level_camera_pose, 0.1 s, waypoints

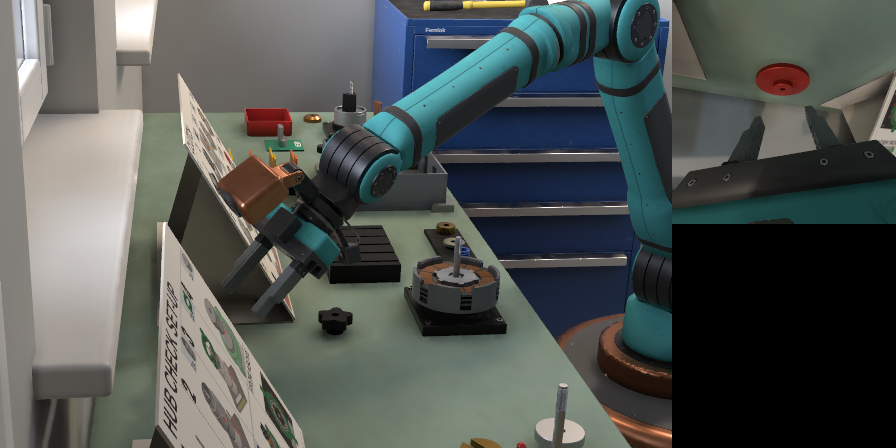R -97 578 1308, -63 68 -38, 64 17 -75, 56. Base. Camera 676, 1 34 94, 100 -3 0
R476644577437568462564517425056 B500500500

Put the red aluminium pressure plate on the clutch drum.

R465650572440564452564503423056 B500499500
